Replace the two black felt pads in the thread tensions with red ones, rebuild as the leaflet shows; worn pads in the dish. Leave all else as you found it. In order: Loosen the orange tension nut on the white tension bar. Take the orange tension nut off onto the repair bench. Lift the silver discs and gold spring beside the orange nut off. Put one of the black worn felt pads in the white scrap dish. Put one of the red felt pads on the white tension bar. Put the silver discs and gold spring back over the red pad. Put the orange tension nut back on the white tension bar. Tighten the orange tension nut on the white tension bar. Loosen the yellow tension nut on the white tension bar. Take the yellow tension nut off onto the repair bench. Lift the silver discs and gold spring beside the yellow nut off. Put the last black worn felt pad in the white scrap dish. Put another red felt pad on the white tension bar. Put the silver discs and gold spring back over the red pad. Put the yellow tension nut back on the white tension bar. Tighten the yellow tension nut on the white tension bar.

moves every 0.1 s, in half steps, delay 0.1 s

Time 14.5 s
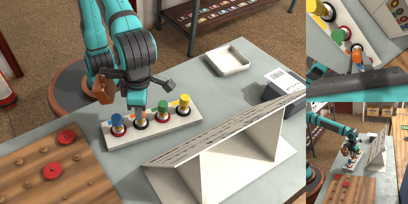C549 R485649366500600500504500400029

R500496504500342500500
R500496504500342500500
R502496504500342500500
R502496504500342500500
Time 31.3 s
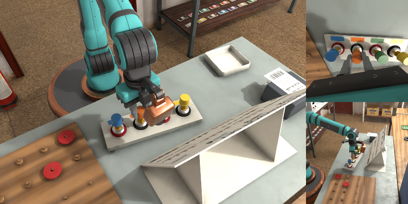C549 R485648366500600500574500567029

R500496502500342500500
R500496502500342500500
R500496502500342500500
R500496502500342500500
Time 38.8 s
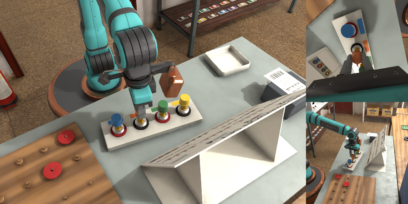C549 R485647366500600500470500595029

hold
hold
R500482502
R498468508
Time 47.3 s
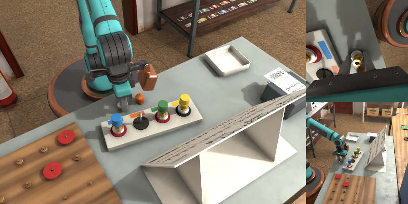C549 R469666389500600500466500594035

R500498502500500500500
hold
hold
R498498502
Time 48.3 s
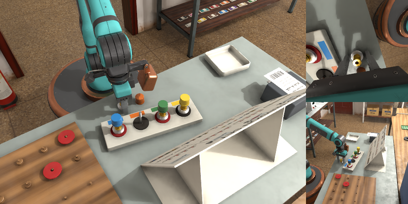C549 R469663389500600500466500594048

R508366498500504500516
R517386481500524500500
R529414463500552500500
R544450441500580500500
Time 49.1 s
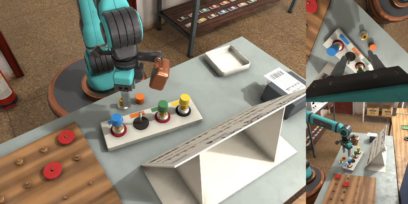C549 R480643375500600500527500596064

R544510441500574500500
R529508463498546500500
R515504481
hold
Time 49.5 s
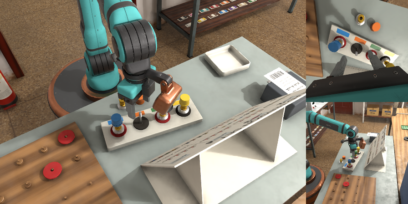C549 R485644367500600501556500583064

hold
hold
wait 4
R498528502
R498558500
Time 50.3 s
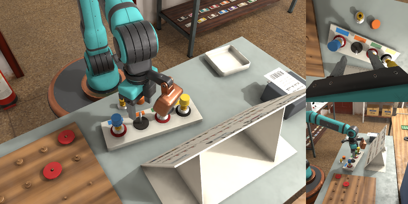C549 R486644367500600500557500582064

R498586500
R498592502
R498574504
R498550504
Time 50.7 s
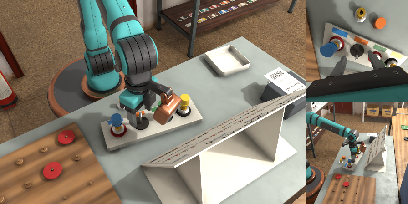C549 R486654366500600500557500582064

R498526502
hold
hold
R500500502
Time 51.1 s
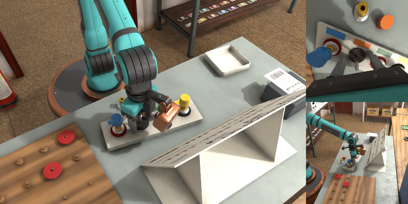C549 R485661366500600500557500582064

R500498502500500500460
R500498502500500500460
R500498502500500500460
R500498502500500500490
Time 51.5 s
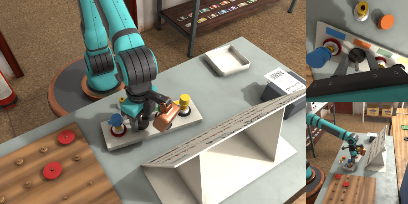C549 R485661366500600500557500582049

R500498502500500500490
R500498502500500500490
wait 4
R498478502
R500458502
R500438502
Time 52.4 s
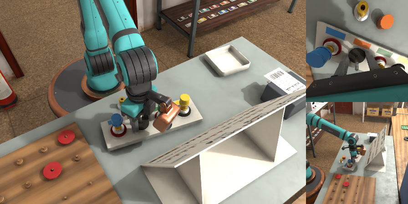C549 R486661366500600500557500582049

R500428502
R500422504
R502420508
R523424525500506500500
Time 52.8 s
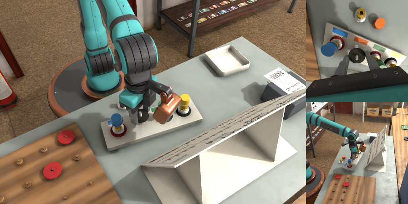C549 R486649366500600500557500582049

R548436549500510500500
R580454573500516500500
R601474589500518500500
R613488598500522498500
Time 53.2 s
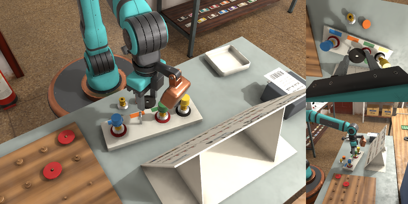C549 R493641373499600500561500579049

R621496604500522498500
R622498608500524498500
R624498608500524498500
R623498606500524498500
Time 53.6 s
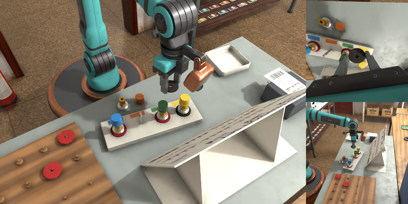C549 R511641388499600500570501571049

R625496604502522498500
R625498604502522498500
R625500604502522498500
R625500606500524498500
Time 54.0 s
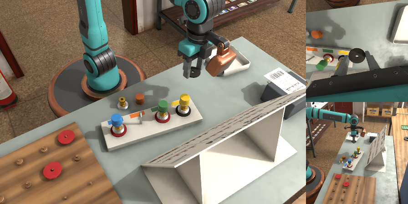C549 R532641405500600500579500561049

R624498608500524498500
R622496608500524498500
R620498608502522500500
R619502606502524500500
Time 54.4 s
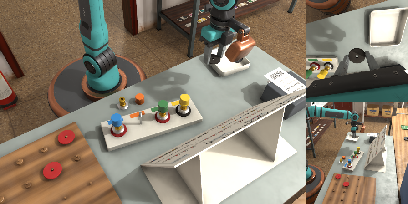C549 R548640419500600499585501552049

R617510602502522500500
R597546585500518498500
R572582564500512498500
R541594537500508498500
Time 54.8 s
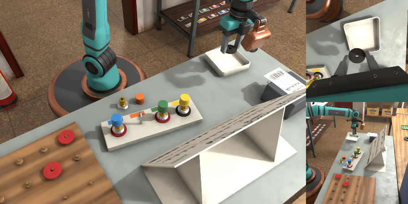C549 R565644433499600499590501543049

R519584517
R506556506
hold
hold
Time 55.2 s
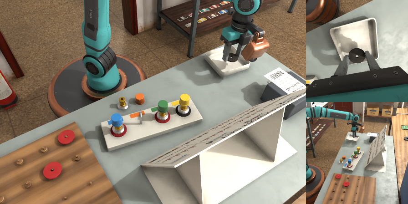C549 R569656437500600500591500541049

hold
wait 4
R498498498
hold
hold
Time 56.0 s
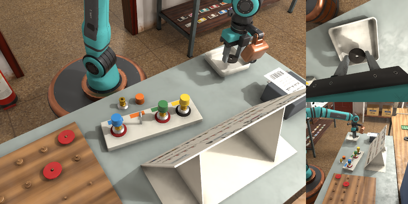C549 R569657437500600500591500541049

hold
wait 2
R498524502
R498546502
R498554502
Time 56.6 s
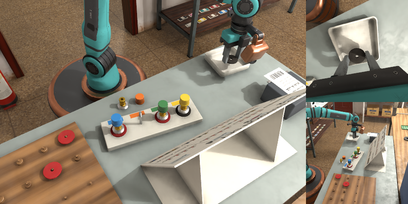C549 R569658436500600500591500541049

R500544500
R498524500
R498512500500500500514
R498504500500500500508
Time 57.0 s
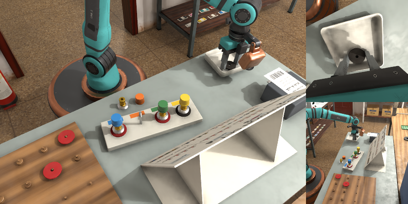C549 R569665436500600500591500541055

hold
hold
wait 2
R498470502
R492444498500500500507
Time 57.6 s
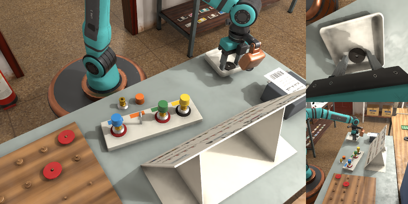C549 R569666436500600500591500541057

R464428485500496500500
R429432468500492500500
R394450451500488500500
R372468442500486500500
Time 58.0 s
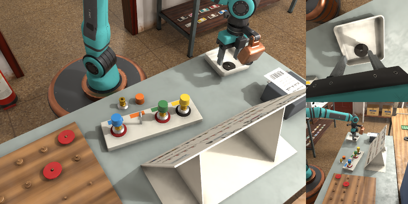C549 R563656434500600500590500543064

R360484436500486500500
R354492433500486500500
R352496431500484500500
R352498431500484500500
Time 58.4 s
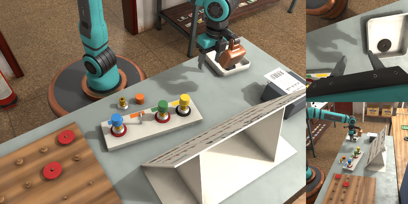C549 R540654423501600500587499550064

R354500431500484500500
R354498433498484502500
R352498433498484502500
R350496433498484502500
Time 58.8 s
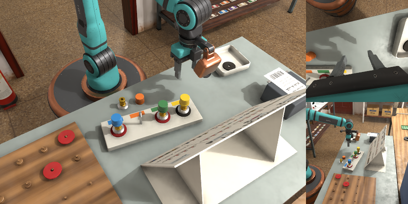C549 R521654414501600501583499556064

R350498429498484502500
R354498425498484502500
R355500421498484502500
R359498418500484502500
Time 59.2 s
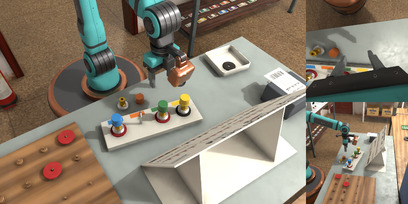C549 R499654403501600500578499563064

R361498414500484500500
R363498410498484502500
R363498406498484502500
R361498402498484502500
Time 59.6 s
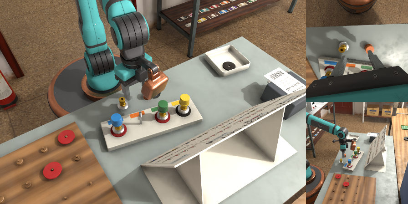C549 R476654388501600500572499570064

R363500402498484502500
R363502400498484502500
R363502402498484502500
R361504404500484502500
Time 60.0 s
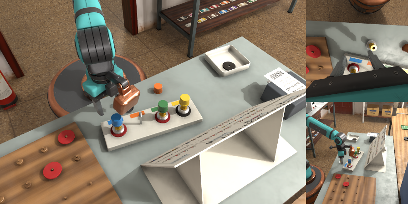C549 R456654374501600500566499576064

R363502406500484502500
R369502412500486502500
R387498424498488502500
R412498441498490502500
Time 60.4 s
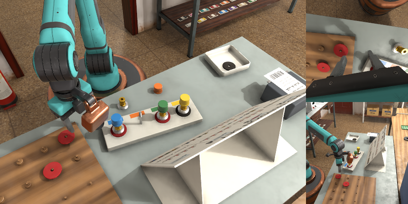C549 R438655362501600501560499580064

R445496462
R471496481
R488496492
hold
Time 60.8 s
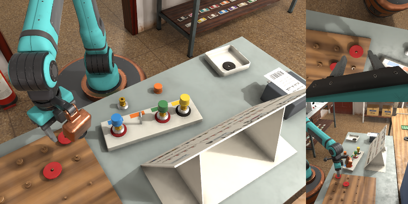C549 R429654355500600500557500582064

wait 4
R500498504
R502498506
hold
hold
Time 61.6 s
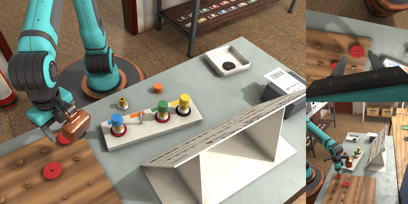C549 R429655355500600500557500582064

R500496502
hold
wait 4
R498524502
R498546500
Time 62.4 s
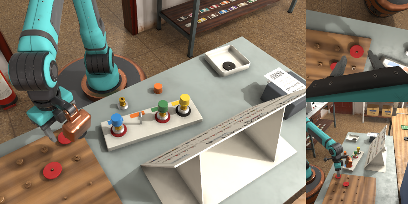C549 R429655355500600500557500582064

R498554500
R500542500
R500524502
hold
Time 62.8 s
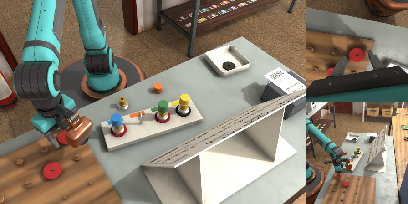C549 R429662355500600500557500582064

hold
hold
R500498502500500500460
R500498502500500500460
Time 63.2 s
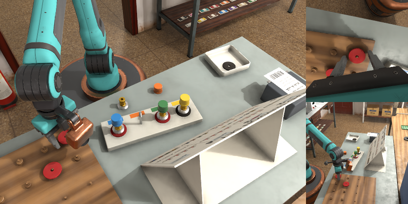C549 R429663355500600500557500582064

R500498502500500500460
R500498502500500500490
R500498502500500500490
R500498502500500500490
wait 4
R500484502
R500466502
